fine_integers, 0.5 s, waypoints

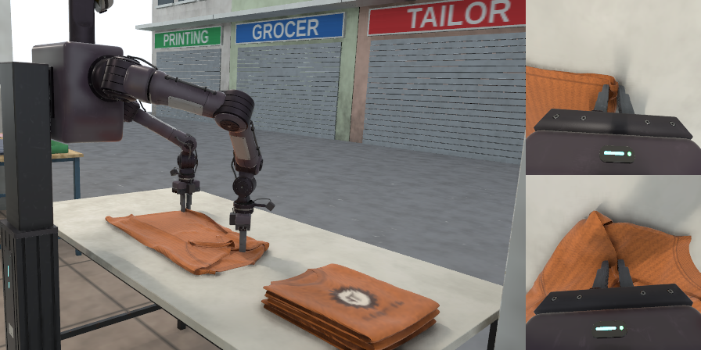R 462 -277 16, 1 0 -100, -67 -74 0, 17. L 583 251 14, 0 0 -100, 100 1 0, 16. Base. Camera -501 -1410 524, 66 73 -18, 74 -67 5
46210,-27658,1603,-29310,11290,-131,1670,58323,25080,1429,-22069,-22293,-27,1586,0,0,0

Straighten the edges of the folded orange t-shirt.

46579,-27248,1329,-29285,11285,-30,517,57659,25125,1140,-22076,-22290,-22,640,-2,1,-2
